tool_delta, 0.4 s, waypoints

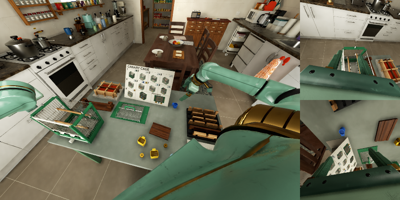R 218 450 484, -32 91 25, -33 14 -93, 110. L -533 320 277, -73 57 38, 46 -1 89, 50. Base. Head -33 47. Camera 694, 0 74 68, 100 0 0

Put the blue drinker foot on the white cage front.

R526515505488506514500 L500499500500499499500 B500500501
